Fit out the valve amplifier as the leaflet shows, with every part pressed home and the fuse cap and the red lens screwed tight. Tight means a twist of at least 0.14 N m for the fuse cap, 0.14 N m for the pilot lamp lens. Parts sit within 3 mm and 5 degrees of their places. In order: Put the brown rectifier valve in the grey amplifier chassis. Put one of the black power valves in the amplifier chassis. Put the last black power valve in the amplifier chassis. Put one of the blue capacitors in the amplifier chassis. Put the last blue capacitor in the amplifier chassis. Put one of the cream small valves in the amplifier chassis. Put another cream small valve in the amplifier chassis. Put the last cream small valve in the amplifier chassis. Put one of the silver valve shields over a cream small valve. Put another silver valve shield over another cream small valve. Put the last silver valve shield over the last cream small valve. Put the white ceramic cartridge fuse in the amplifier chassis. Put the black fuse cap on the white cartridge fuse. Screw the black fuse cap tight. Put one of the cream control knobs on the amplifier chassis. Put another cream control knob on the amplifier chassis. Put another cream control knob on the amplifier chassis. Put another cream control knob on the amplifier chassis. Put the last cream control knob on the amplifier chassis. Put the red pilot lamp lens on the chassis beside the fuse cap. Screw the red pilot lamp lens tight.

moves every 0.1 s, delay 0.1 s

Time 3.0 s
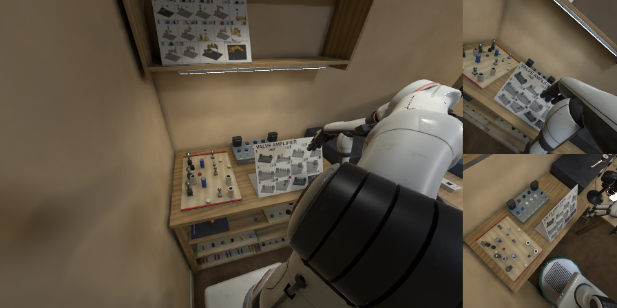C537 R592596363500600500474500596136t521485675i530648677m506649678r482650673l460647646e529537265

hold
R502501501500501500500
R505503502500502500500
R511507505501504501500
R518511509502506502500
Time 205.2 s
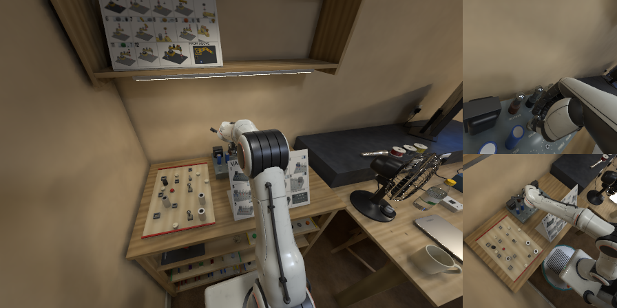C538 R507651451495599516561490578009t522550676i534580678m509580678r486561579l468560572e516554318

R499500500
hold
R500499501
hold
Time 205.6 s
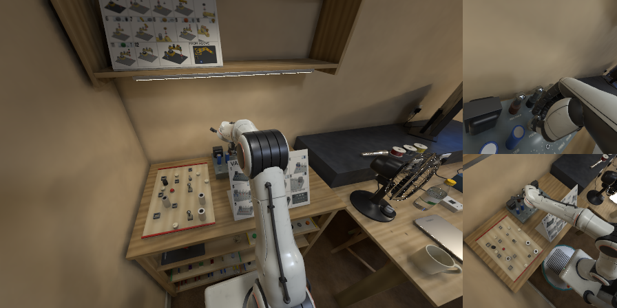C538 R506651452495599516561490578009t522550676i534580678m509580678r486561579l468560572e515554318

R501501500
R501502499
hold
R501503499
R501502499
R501501500
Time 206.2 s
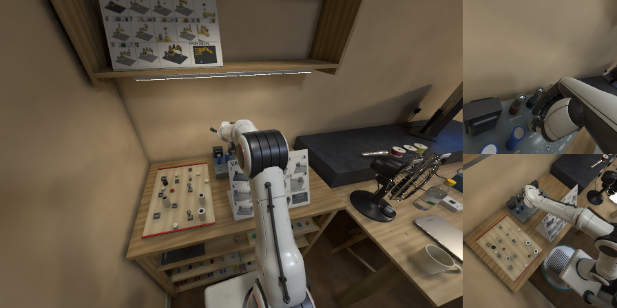C538 R505651453495599516561490578009t523550676i534580678m509580678r486561579l468560572e514554320

R502501500
hold
R502500500
R502500500
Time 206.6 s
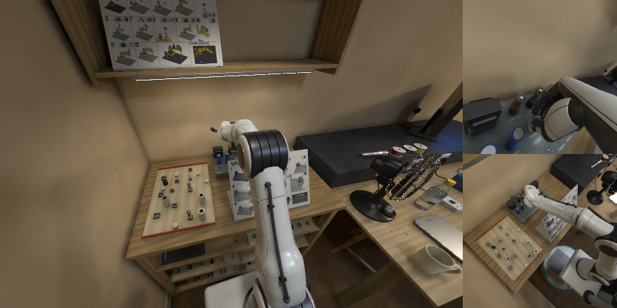C538 R506651452495599516561490578009t523550676i534580678m509580678r486561579l468560572e515554319

R503499500
R503499499t504530489i495478490m499489495
R502500499
R501501499
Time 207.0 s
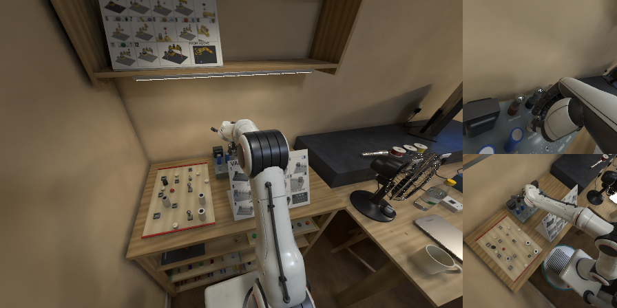C538 R507651452495599516561490578009t522550677i535580678m509580678r486561579l468560572e516554319

R500502499
hold
R500503499
R499503499
R500501499
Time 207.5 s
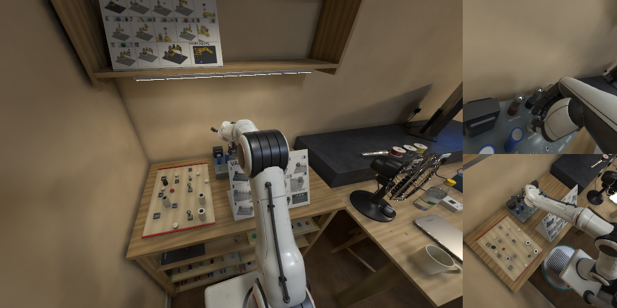C538 R506651453495599516561490578009t522549677i535579677m509579678r486561579l468560572e514554320

R502501498
hold
R501500497
R501500498
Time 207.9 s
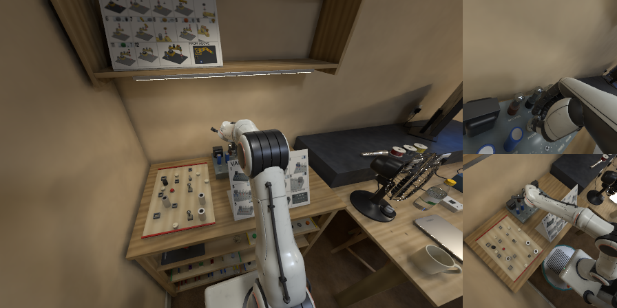C538 R507651452495599516561490578009t522549677i535579677m509579678r486561579l468560572e516554319

R502500498
R501499498
hold
R500501498
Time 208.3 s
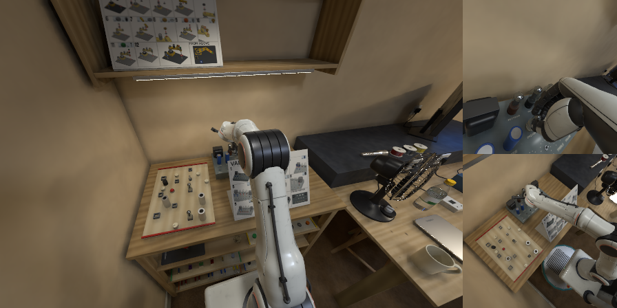C538 R508651452495599516561490578009t522549677i535579677m509579678r486561579l468560572e516554318

R500502499
hold
R500503499
hold
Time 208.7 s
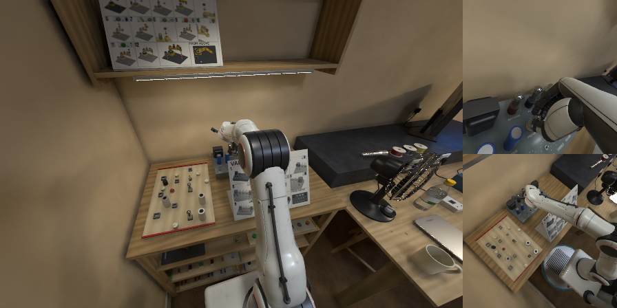C538 R506651453495599516561490578009t522549677i535579677m509579678r486561579l468560572e514554319

R500502497
R500501497
hold
R498500498
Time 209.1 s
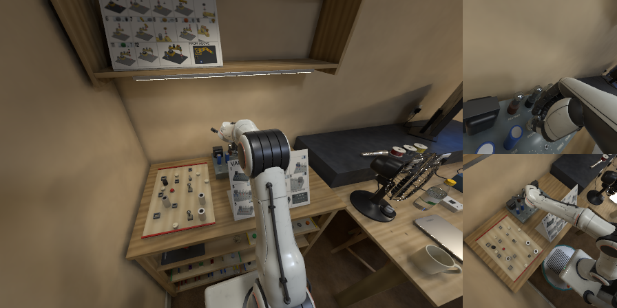C538 R506651452495599516561490578009t522549677i535579677m509579678r486561579l468560572e514553319

hold
hold
R499499499t506530489m499490495
R498499499
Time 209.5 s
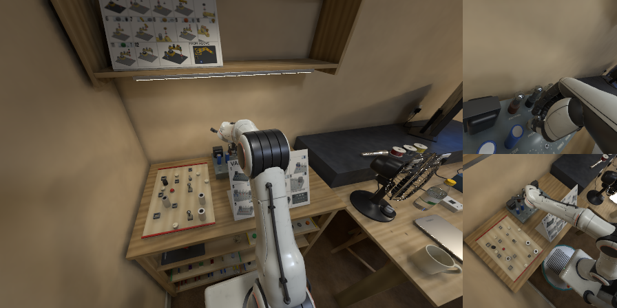C538 R507651451496599516561490578009t522549677i535579677m509579678r486561579l468560572e516553318

R499501500
hold
R501502499
R501503499
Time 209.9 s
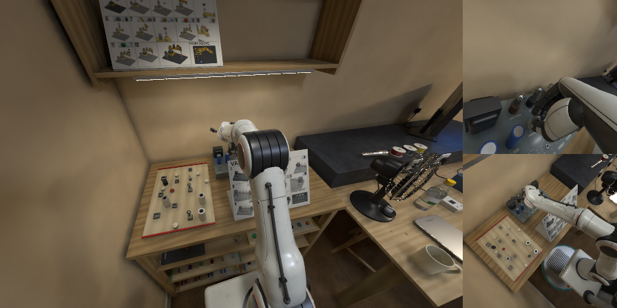C538 R506651451495599516561490578009t522549677i535579677m509579677r486561579l468560572e515553318

R502503500
hold
R501501500
hold
